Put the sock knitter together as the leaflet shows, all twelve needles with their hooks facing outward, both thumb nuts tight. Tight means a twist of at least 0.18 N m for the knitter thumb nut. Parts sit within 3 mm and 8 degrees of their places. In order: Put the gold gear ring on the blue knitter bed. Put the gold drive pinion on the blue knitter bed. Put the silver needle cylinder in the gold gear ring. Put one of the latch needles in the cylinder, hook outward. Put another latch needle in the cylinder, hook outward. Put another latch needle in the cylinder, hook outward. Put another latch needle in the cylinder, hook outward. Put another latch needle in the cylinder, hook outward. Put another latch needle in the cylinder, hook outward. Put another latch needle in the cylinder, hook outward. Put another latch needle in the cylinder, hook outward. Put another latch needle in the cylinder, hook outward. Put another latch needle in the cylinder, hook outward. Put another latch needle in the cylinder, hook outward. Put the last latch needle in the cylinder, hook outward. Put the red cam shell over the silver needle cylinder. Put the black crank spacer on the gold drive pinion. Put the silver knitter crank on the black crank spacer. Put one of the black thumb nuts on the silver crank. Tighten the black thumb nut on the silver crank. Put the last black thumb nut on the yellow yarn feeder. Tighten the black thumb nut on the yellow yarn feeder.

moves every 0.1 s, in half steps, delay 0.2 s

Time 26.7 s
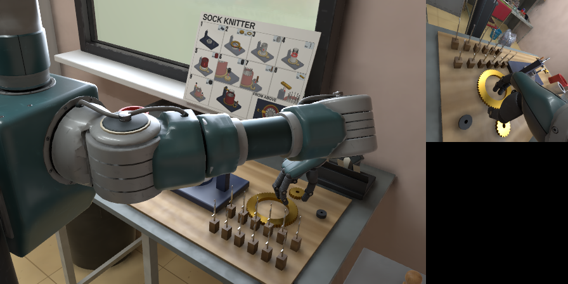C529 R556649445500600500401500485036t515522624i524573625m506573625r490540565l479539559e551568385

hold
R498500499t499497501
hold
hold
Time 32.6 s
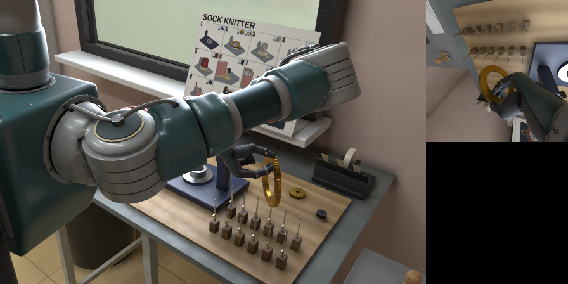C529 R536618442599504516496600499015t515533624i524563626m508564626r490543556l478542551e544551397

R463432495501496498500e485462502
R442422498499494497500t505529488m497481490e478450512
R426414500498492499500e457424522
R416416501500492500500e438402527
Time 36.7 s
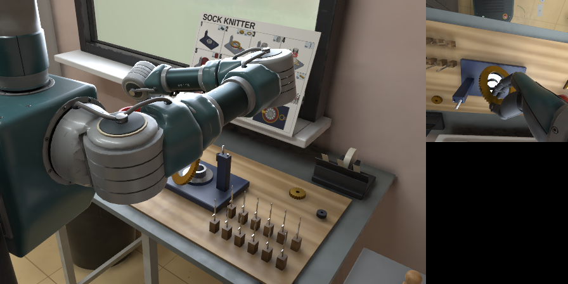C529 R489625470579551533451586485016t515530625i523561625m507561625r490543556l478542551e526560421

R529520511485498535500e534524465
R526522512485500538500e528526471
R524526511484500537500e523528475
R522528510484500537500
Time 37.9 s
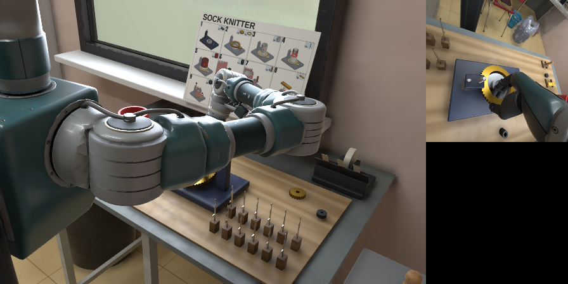C529 R504641476524597510409526467016t515530624i524561625m507561625r490543556l478542551e539577407

R508514503495502511500
R508516503495500508500
R506518502497500505500
hold
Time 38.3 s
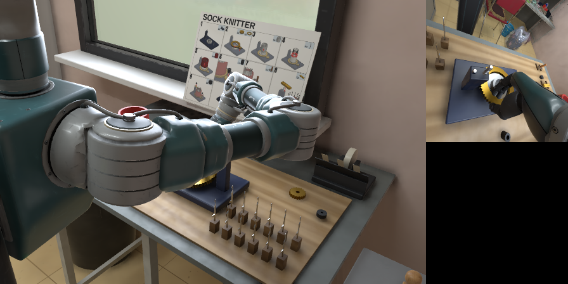C529 R504643477514599507407516466015t515531624i524561625m507561624r490543556l478542551e537581408

Rm498486494
hold
R503512499
Rt503525491i499489496m500491496
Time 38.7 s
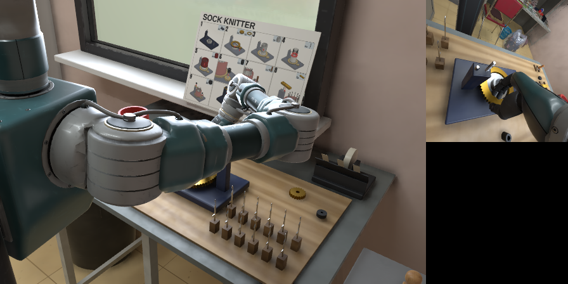C529 R505643477510599506407511465015t515530624i524561625m506560623r490543556l478542551e537582408

R503510502t501509498i500496499m500497499
R505506503t500499500i500501500m501500500
R506506502t500498500m500501500
Rt499492501i500505500m500502500
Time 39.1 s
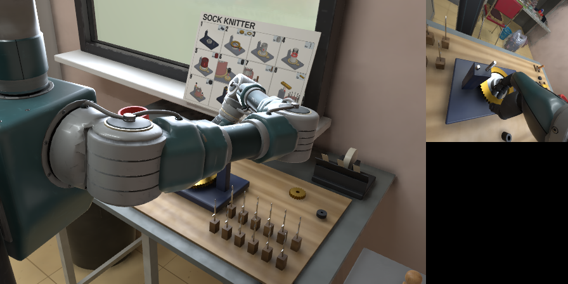C529 R505643477510599506407511465012t516533624i524560625m506561623r490543556l478542551e537582409

Rt500494500i500504500m500502500
Rt500496500i500504500m500503500
hold
R499506497m500503501
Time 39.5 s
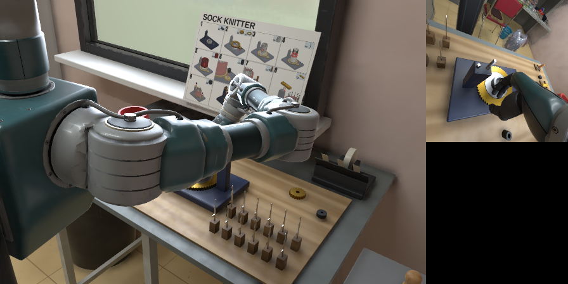C529 R506643478510599506407512466020t515528624i524563625m506563623r490543556l478542551e537582409

R499502497
R500482496m499503501
R503456495499496497500m499503501
R521426492498480499500m500501501r500499502l500499501
R542416486497462501500m501499501r500498506l500498505
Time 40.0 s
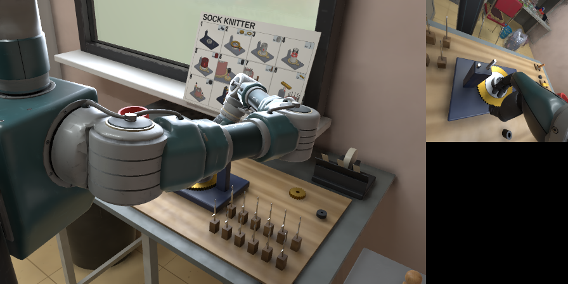C529 R506643478511599506407512466024t515526624i524566625m506564623r490543556l478542551e537581408

R565436480498446503500t500501500m501499501r500499504l500499504
R580468475496434502500r500497504l501498504
R588500473493426503500m500501500r500499505l501499504e484476521
R589518476493424503500t500501500l501499504e482466521
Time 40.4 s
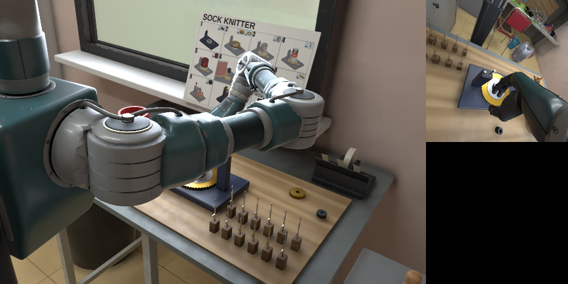C529 R514628475508599507417511445025t515526624i524566625m506566625r490541560l478540554e538574409

R590528474494424501500e484464521
R588530473496426500500r500500502
R588532473494424498500l500500501
R589538472492424497500r500500501
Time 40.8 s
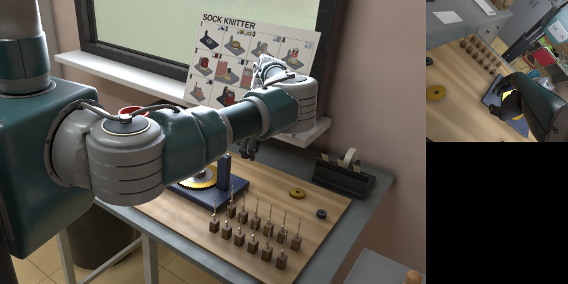C529 R533630470502600507456507411024t515527624i524566625m506566625r490540565l479539559e535568412

R589536472492426497500
R585534474495428497500
R572530477495438497500
R555524481495452497500
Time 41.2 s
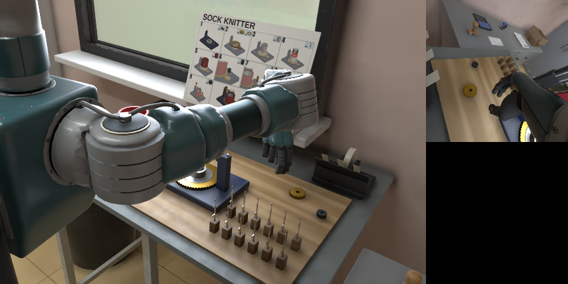C529 R551637465499600503506503400024t515527624i524566625m506567625r490540566l479539560e536568411

R528514489498472496500
R509504496
R498498499501498498500
hold
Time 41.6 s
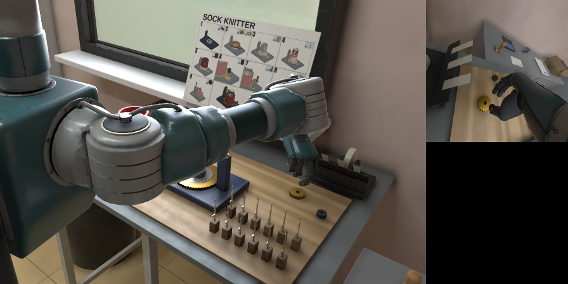C529 R563643461499600500540500408024t515527624i524566625m506567625r490540566l479539560e539568408

hold
R499514502t500497500i500504500m500503500e489496517
R500528504t500491500i500509500m500509500
R500538507t500486500i500514500m500514500
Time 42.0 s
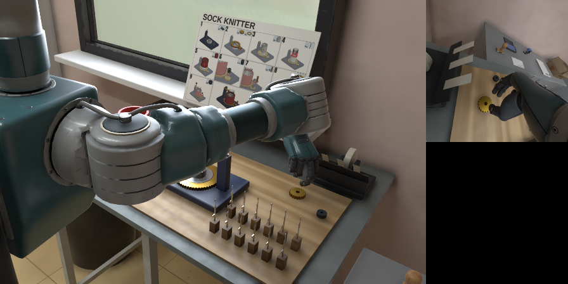C529 R563643461500600500541500409024t515527624i524566625m506567625r490540566l479539560e539568407

R498542503t500487500i500512500m500513500
R498540499i500508500
R497534498
R497518498
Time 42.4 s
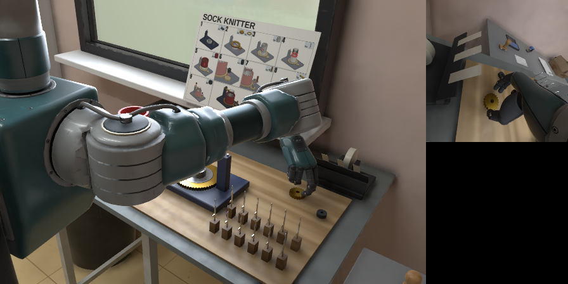C529 R563651463500600500540500409052t515514624i524580625m506581625r490540566l479539560e536571411

R497506498
hold
hold
hold
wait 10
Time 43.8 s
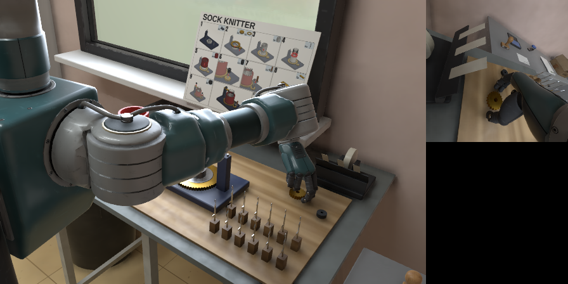C529 R563654462500600500540500409056t515511624i524582626m506583625r490540566l479539560e535574412

hold
Ri500500501
hold
hold
Ri500501500
hold
hold
hold
hold
Ri500500499
hold
hold
hold
hold
Rm500500501
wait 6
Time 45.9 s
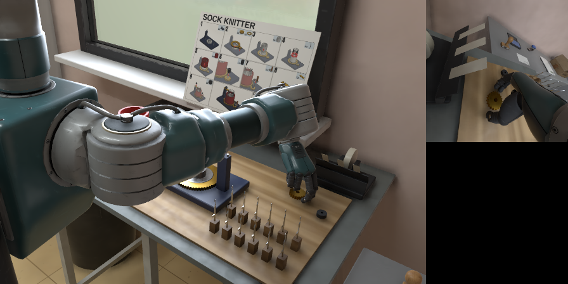C529 R563654462500600500540500409056t515511624i524582625m506582625r490540566l479539560e535574412

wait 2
Rt500503500i500497500m500497500
R494500498t500505500i500495501m500495500
Rt500505500
R496502500t500505500i500495500m500495500
Rt500504500i500494500m500495500
Rt500504500m500495500
